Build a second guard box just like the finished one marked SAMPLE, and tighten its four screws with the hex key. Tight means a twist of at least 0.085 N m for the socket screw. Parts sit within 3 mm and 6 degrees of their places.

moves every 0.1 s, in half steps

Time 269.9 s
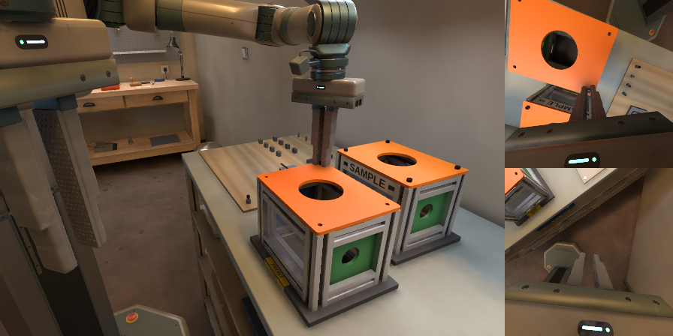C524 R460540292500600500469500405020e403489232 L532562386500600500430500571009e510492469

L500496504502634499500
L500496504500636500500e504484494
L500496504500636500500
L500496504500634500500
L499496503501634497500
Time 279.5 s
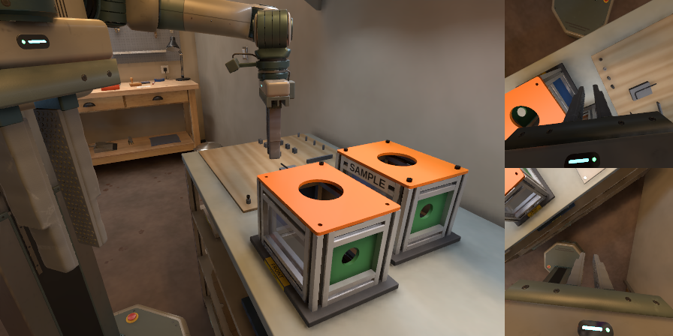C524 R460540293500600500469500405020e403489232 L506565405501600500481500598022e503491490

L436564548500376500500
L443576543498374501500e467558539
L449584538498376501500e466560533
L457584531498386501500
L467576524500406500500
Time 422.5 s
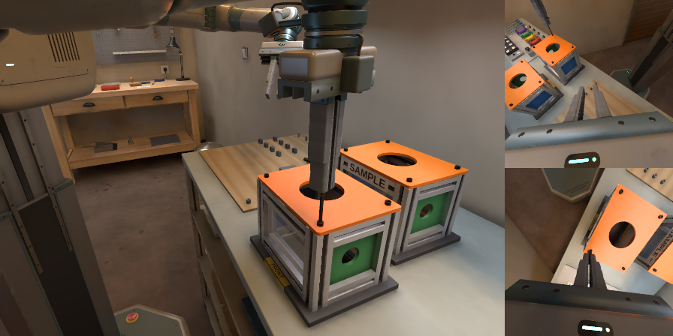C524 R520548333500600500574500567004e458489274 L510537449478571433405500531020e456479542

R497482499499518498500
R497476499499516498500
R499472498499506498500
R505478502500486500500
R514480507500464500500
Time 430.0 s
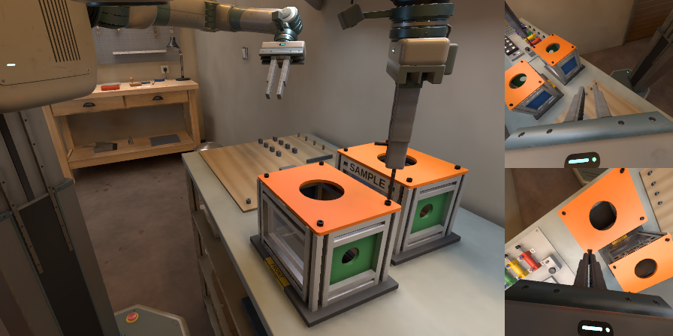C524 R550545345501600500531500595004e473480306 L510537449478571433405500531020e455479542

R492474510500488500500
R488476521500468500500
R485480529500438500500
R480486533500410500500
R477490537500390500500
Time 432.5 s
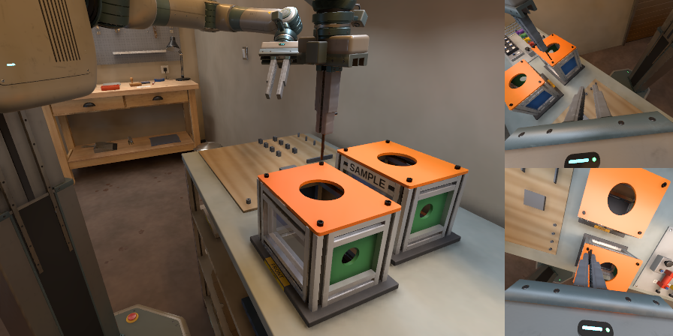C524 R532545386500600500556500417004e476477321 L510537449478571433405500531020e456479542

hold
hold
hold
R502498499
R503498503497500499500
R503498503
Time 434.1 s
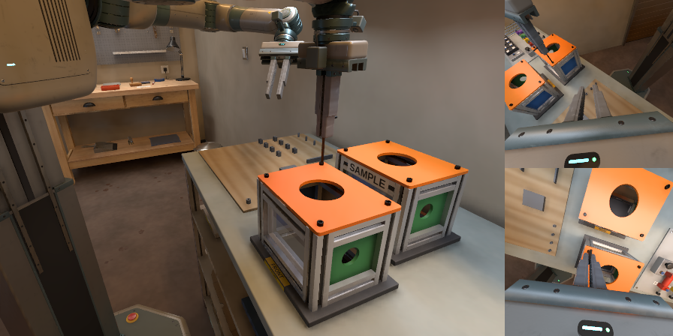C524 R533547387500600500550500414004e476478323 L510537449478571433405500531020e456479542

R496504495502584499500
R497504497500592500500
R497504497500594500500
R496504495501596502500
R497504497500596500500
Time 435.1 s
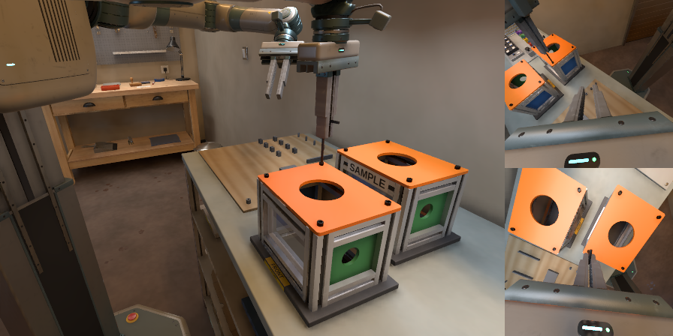C524 R533547386501600500421501438004e476479321 L510537449478571433405500531020e456479542

R495502498500596500500
R495502498500596500500
R495504498500594500500
R496502500500594500500
R496502500500596500500
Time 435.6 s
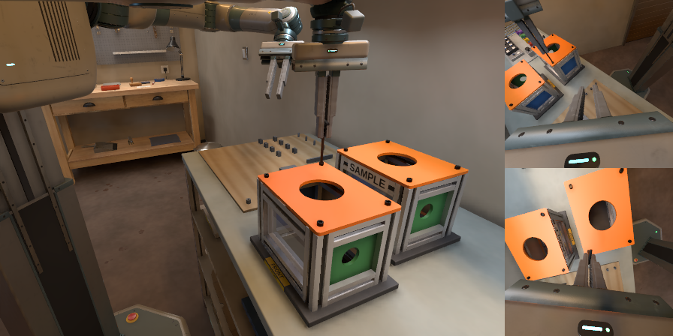C524 R532547386500600500400500507004e476479321 L510537449478571433405500531020e456479542

R496502500500596500500
R495504498502596499500
R497502497502594499500
R497502497502594499500
R497502499500596500500
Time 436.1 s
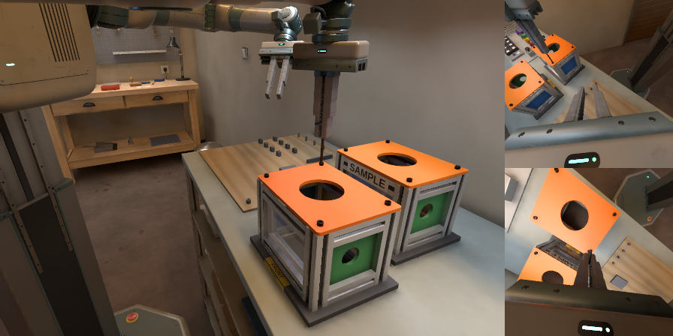C524 R532547386500600500430500571004e476480321 L510537449478571433405500531020e456479542

R497502499500596500500
R496502500499596498500
R496502500499596498500
R496502500500594500500
R496502500500594500500
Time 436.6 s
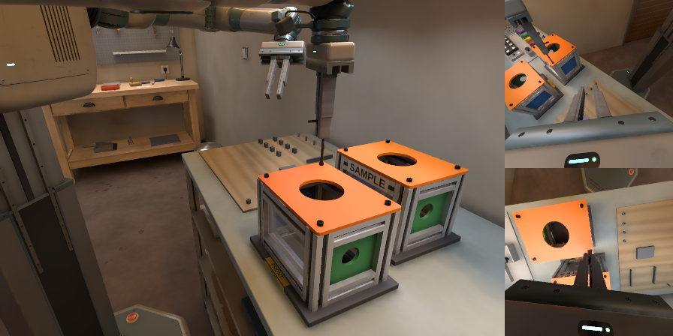C524 R532547386501600500489500599004e476481321 L510537449478571433405500531020e456479542

R496502500500594500500
R496502500500596500500
R496504500500596500500
R497504499500594500500
R498500501500594500500
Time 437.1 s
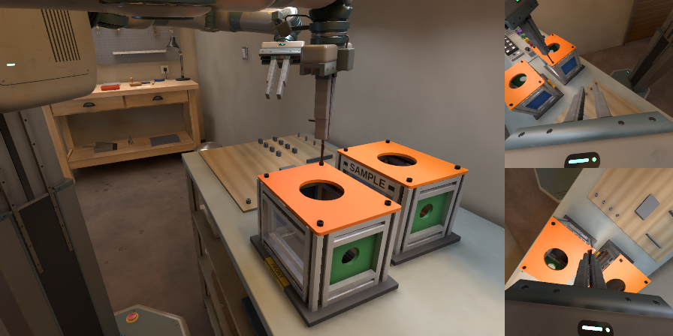C524 R532548387501600500558500581004e476482321 L510537449478571433405500531020e456479542

R498500501500594500500
R498500501500594500500
R499502498500596500500
R497502499502596499500
R497498499500496500500
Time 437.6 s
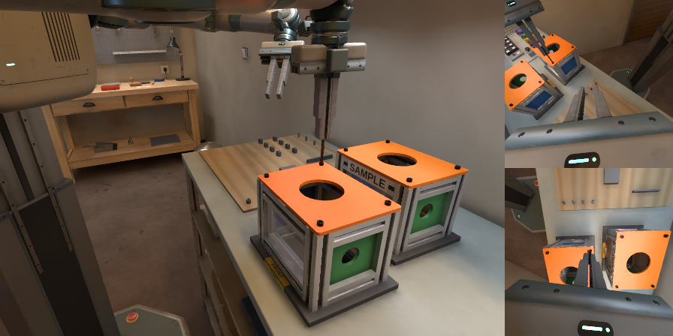C524 R532548387501600500598499518004e476483322 L510537449478571433405500531020e456479542

hold
hold
hold
hold
R497490497502510499500
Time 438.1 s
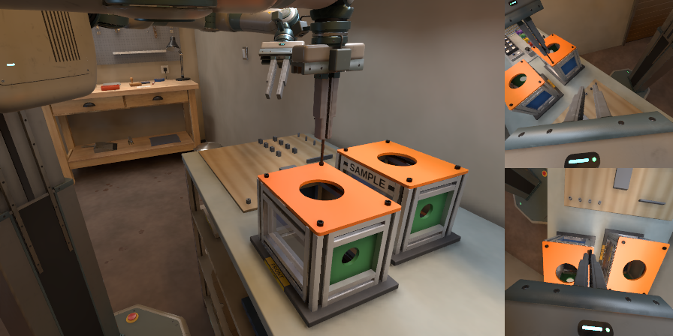C524 R532548387500600499592500538004e476482323 L510537449478571433405500531020e456479542

R497484497502518499500
R497478497500518500500
R495476498500508500500
R487476506499488503500
R477478513498468505500
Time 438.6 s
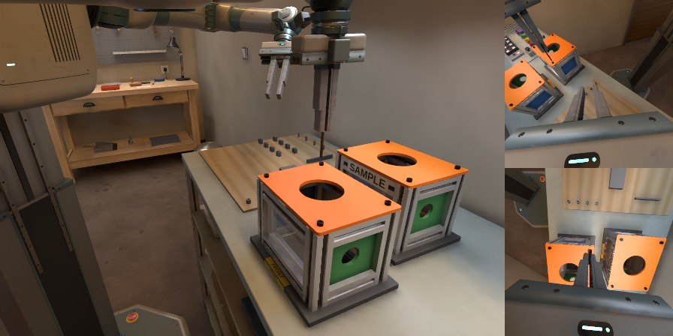C524 R532544387500600500595500532004e476480322 L510537449478571433405500531020e456479542

R470484520493440510500
R466488522491416513500
R464494523485398516500
R466496522482390515500
R467498519481386511500
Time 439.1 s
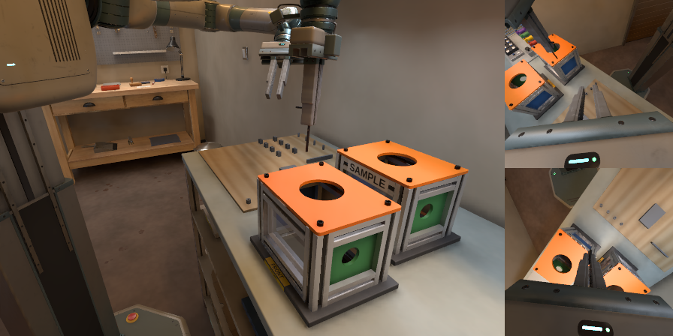C524 R525542392494599489557513581004e476477332 L510537449478571433405500531020e456479542

R468498517479386507500
R472498517477386504500
R475498518477386502500
R479498521477386497500
R479498522480386494500
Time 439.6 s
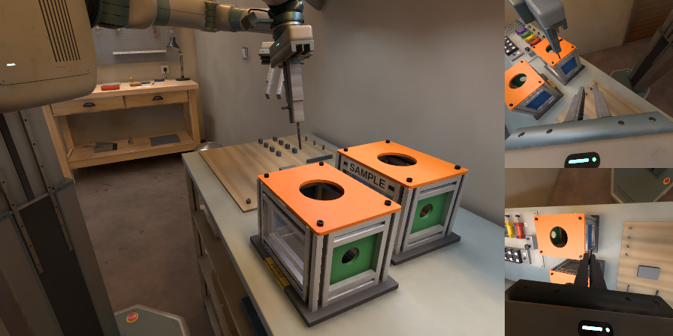C524 R520542397512595471467532589004e476472339 L510537449478571433405500531020e456479542

R480500524482386490500
R482500528483386488500
R479502531486386484500
R479500536489388481500
R476500539493388479500
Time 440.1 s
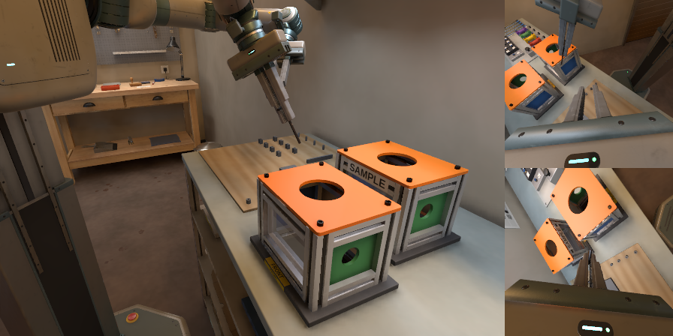C524 R516543404545588486417547528004e476465332 L510537449478571433405500531020e456479542

R475500542495386478500
R471502544499386478500
R468504545504386479500
R463506545509386481500
R461506544512386483500
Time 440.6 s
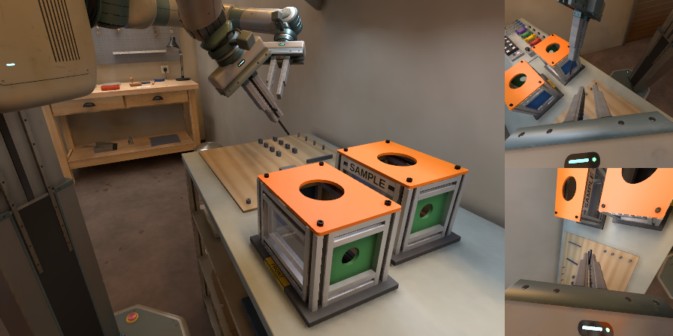C524 R511543413554580527429560463004e474465314 L510537449478571433405500531020e456479542

R459508540515390484500e479506409
R459508536517398488500e482482440
R463510530516418491500e488466474
R469512523513442494500
R481510515508466499500
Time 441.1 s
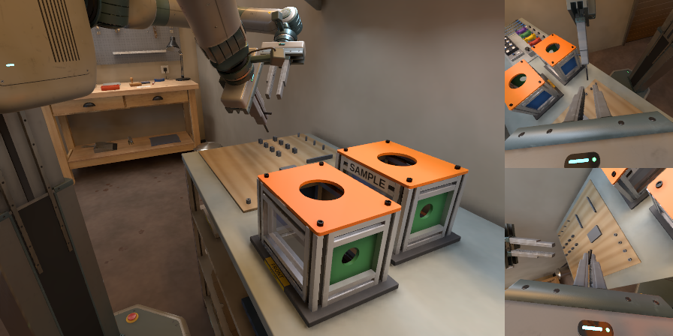C524 R502547422525571566475571434004e471462302 L510537449478571433405500531020e456479542

R490504507
hold
hold
hold
L491512484
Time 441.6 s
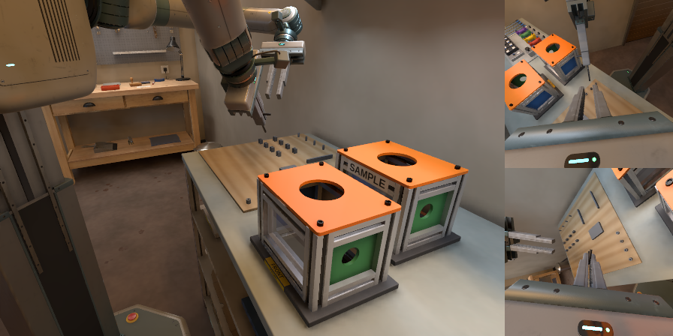C524 R501547422522570568478571433004e471459303 L510537449478571433405500531020e456479542

L486528469
L479544453
L473554444
L474558442
L474558443
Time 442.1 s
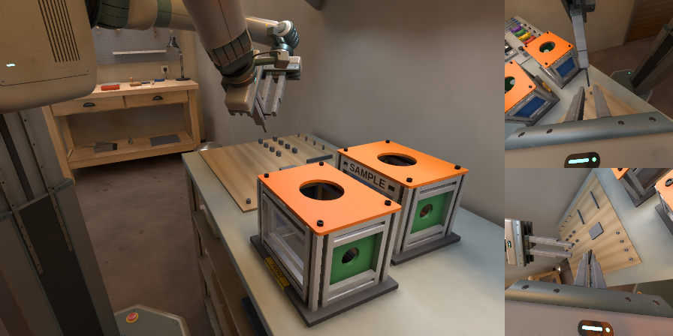C524 R502547422522570567478571433004e471459303 L506548438477571433405500531020e459482540

L479550448
L481544454
L484532465
L488524474
L491512484
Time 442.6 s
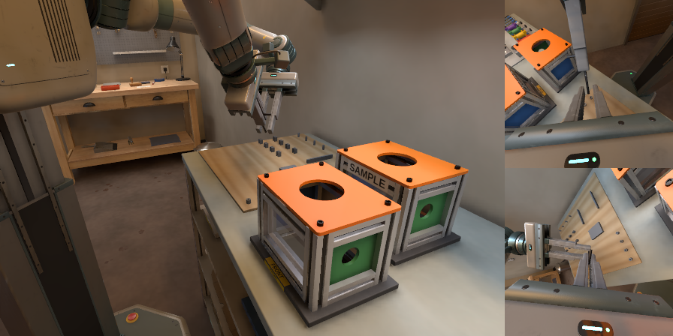C524 R502547422522570567478571433004e471459303 L503557430477571433405500531020e464486537

hold
hold
L497498499500500500480
hold
hold
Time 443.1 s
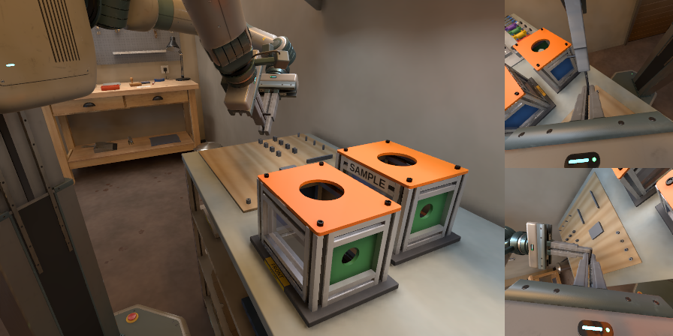C524 R501547422522570568478571433004e471459303 L503558429478571433405500531004e464487537

hold
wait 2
R497498497501500497516
hold
hold
R497498499500500500500
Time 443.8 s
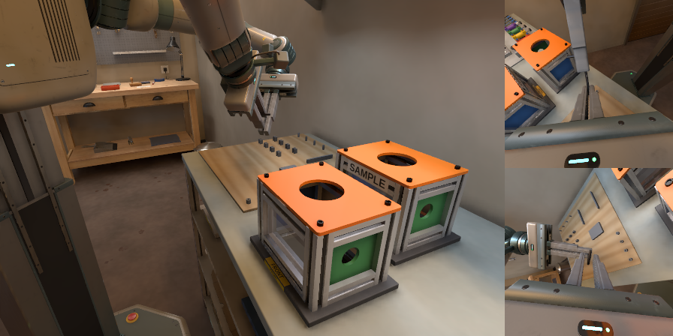C524 R501547422523570568478572434020e471460302 L503558429477571433405500531004e464487537

R493488490
R488470473
R479446448 L497496499
R470426428
R466418415495500502500e449372459 L498508501504498498500
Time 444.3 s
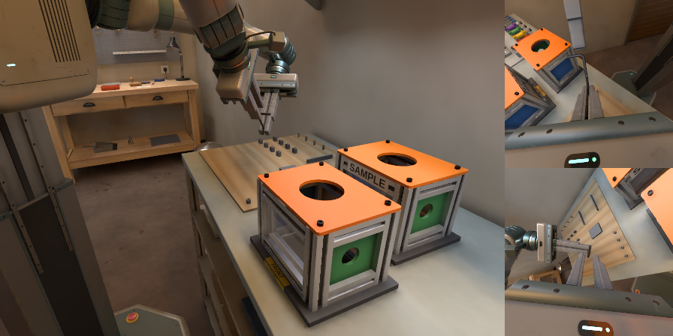C524 R498538413523570568478571433020e467452295 L503557429477571433405500531004e464487537

R466424410485500505500e444360477 L500528504507494497500
R468438414473500508540e447376489 L504548514512488497500
R469460422466500511500e456404500 L512560526519480494500
R469476426459498516500e470434507 L516564536527474492500
R470490433457498517500 L520560544532470492500
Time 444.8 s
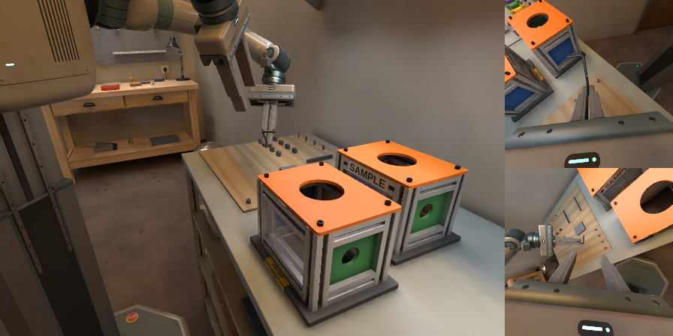C524 R493527396519583553474556421060e456427292 L505568433486578439402499521004e463487537

R472496438455498518500 L520554548532468494500
R475504441455500516500 L522548554533468496500
R480506445455500516500 L521546561534470498500
R480510452456500513500 L523544566534470498500
R482510455456500513500 L524540568533470500500
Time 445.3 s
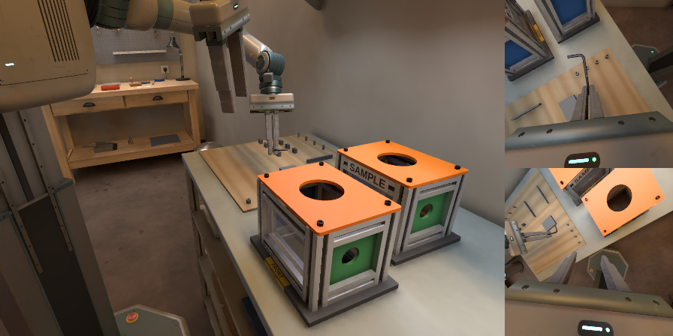C524 R488528383507598519469520407060e455420300 L511581447502592461400500495004e463487538

R481510458458500514500e512482571 L523536566534470502500
R484506465466500511500 L523534566533470505500
R490502478479500507500 L521532565533470505500e525506482
L519532566534468507500
L517532567534470507500
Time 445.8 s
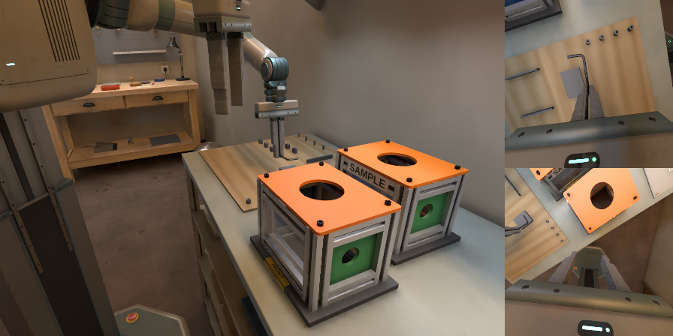C524 R487530377500600500468500405060e457417310 L516589463503599486404499472004e466488535

L515532563530472508500
L514536555523478507500
R496498500 L509534540515486504500
L504522523
hold
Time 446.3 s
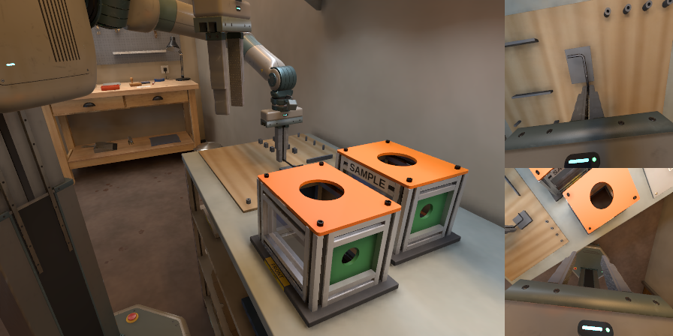C524 R486530377500600500468500405060e457417311 L519596472500600500409500460004e470491532

hold
L497496499500500500500
hold
hold
L499498498
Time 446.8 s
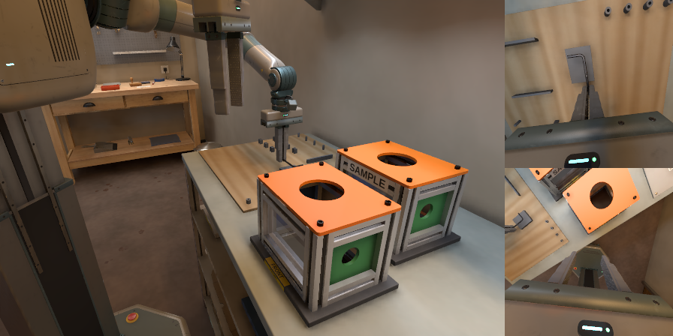C524 R486530377500600500468500405060e457417310 L519596473500600500409500459004e470491532

hold
R497500499
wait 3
L497512497
L498524496
L498528496
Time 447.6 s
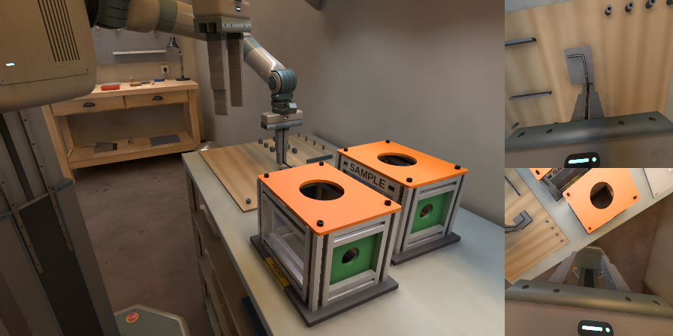C524 R486530377500600500468500405060e457417311 L519599472500600500409500460004e470492531

L499522498
hold
hold
hold
hold
L497496497500500500518
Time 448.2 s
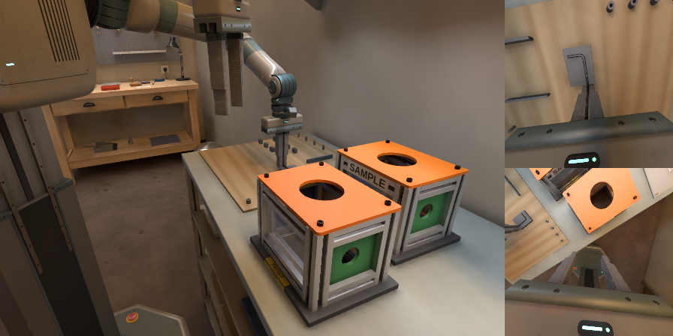C524 R486530377500600500468500405060e457417311 L519601472500600500409500459004e471494531

L497492497
L497468497
L497438499500500500538
L495402498
L489378496
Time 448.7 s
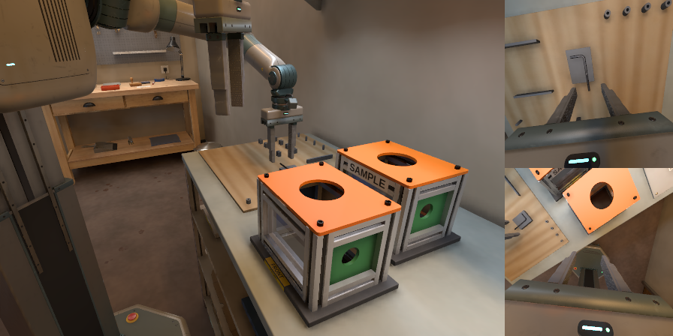C524 R487530377500600500468500405060e457417311 L519592472500600500409500459060e469490533

L480366496
L472366495
L457372493
L444382488
L439410486
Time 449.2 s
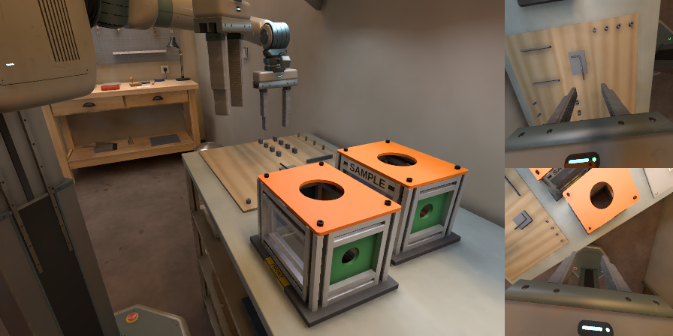C524 R486530377500600500468500405060e457417310 L512564471501600499409500460060e462482539

L441438485
L457468488
hold
hold
hold
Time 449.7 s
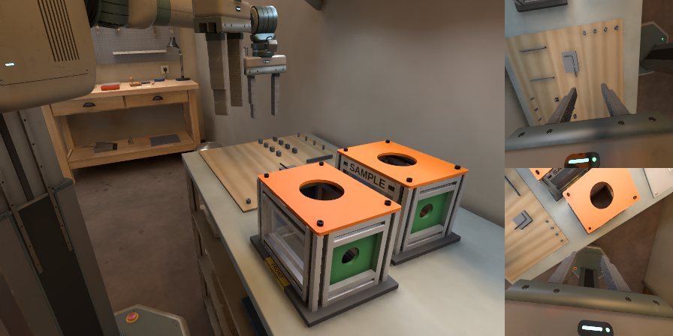C524 R486530377500600500468500405060e457418311 L505556469500600500409500460060e459480540

hold
hold
hold
hold
hold
